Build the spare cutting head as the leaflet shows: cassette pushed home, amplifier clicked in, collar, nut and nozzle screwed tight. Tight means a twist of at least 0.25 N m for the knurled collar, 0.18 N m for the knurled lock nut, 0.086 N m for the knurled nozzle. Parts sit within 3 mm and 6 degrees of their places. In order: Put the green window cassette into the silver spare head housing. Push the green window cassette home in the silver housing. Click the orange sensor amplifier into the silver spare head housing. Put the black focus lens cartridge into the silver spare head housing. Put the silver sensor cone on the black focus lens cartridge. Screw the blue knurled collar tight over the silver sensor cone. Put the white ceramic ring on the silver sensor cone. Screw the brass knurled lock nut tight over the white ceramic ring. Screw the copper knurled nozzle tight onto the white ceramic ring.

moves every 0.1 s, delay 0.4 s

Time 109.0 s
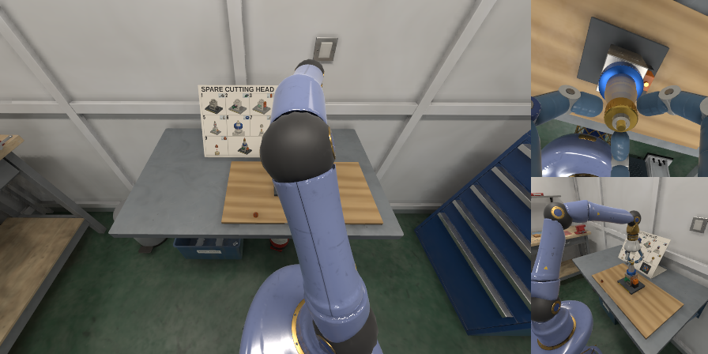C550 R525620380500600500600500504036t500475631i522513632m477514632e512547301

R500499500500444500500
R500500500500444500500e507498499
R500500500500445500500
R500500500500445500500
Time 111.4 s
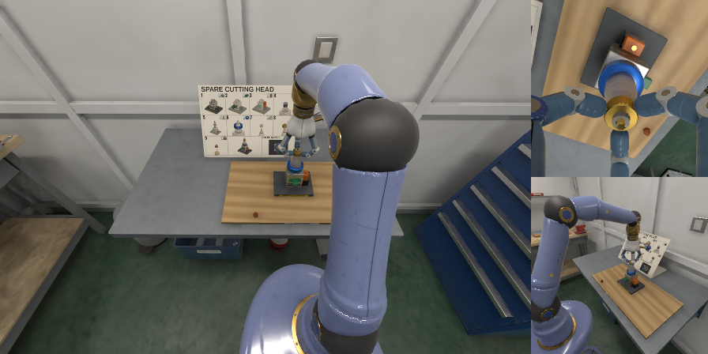C550 R525620380500600500493500400030t500477632i520512632m480511632e531543301

Ri494497497m504498498
hold
hold
R500500500500525500500
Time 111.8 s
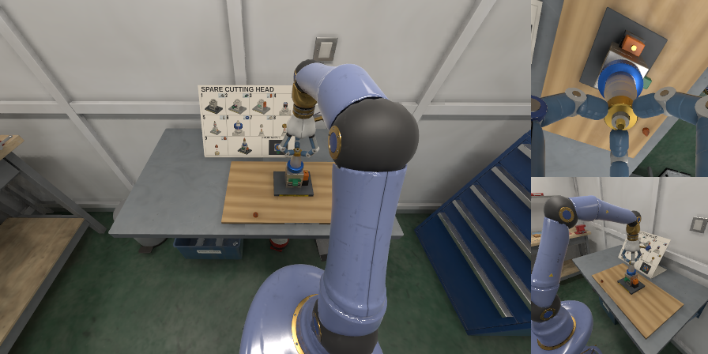C550 R525620380500600500492500400025t500480630i519510631m482510630e531543300

R500499501500550500500
R500499501500559500500i493497496m505497497
R500500500500560500500t500504498i491497495m506497496e490500500
R500500500500560500500i490496495m506496496
R500501500499560500500t500505498i490496495m507496496
R499501500499560500500t500505497
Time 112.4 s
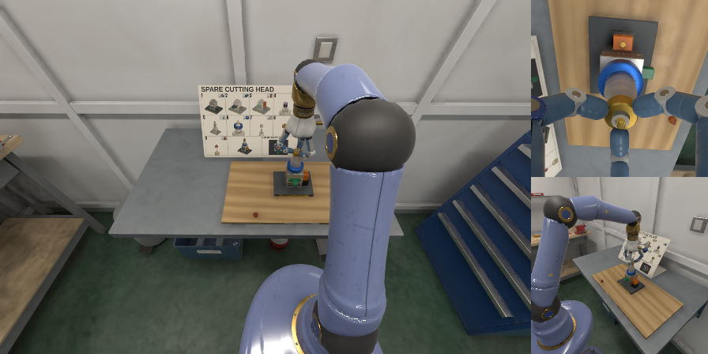C550 R525620381500600500438500421025t500480630i519510631m483510630e530543300

R499501500500559500500
R499501500500559500500i491496495m507496496
R499501500500560500500
R499501501500560500500e489502501
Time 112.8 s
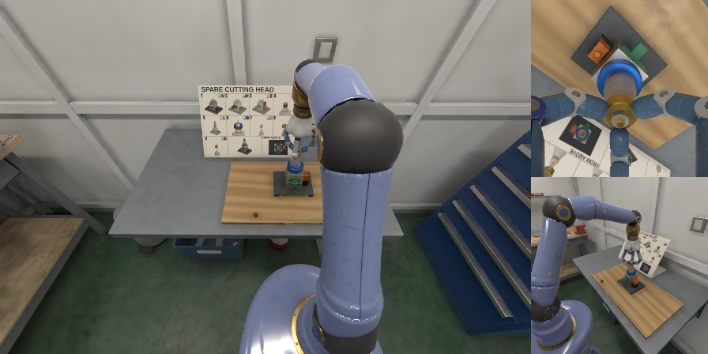C550 R525620380500600500400500500024t500480631i518510631m483509630e526544300

R499501501500559500500
R499501501500559500500
R499501501500560501500
R499501501500560501500
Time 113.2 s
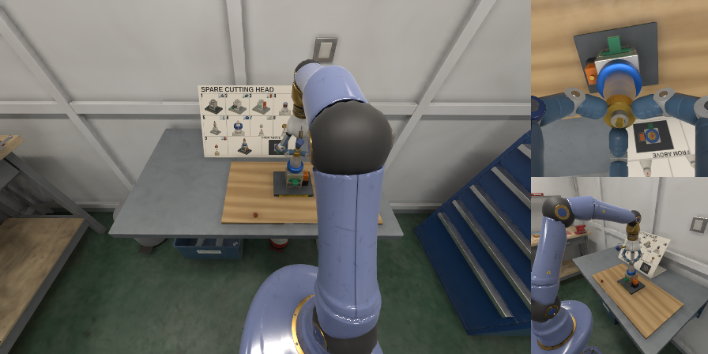C550 R525620380500600500438500578024t500479631i518510631m483509630e522544300

R499501501500559500500
R498501501500559500500e486504501
R498501501500560500500
R499501501500560500500i493495496
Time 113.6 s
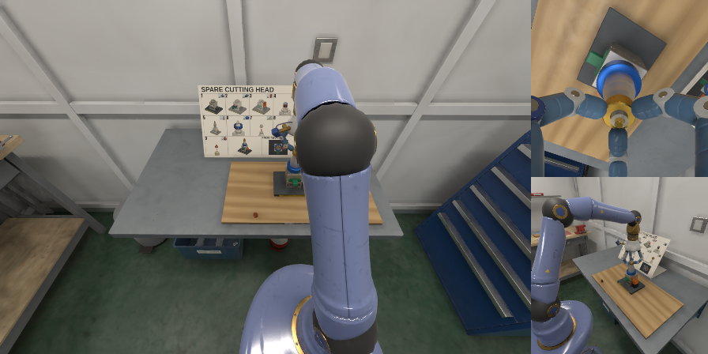C550 R525620380499600500523500597024t500479631i518510631m482508630e519545300

R499502500500559500500
R499502501500559500500
R499501501500560500500
R499501501500560500500e482509503
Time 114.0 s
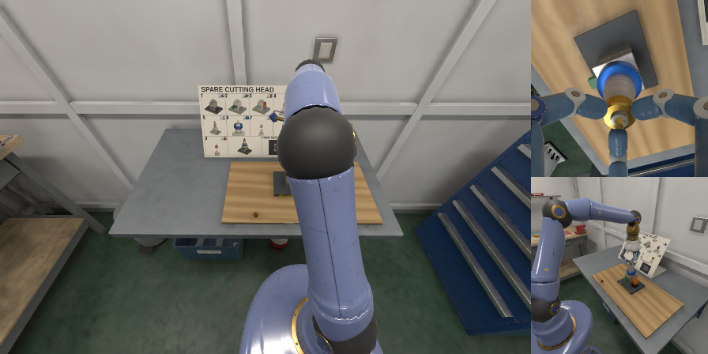C550 R525620380500600500590500543024t500479631i517511631m482509630e514546301

R499501501499559500500
R499501501499559500500i493495495
R500502501500556500500t500504498i494496497m506496497
R500501501500536500500t500501499i498499499m502498499
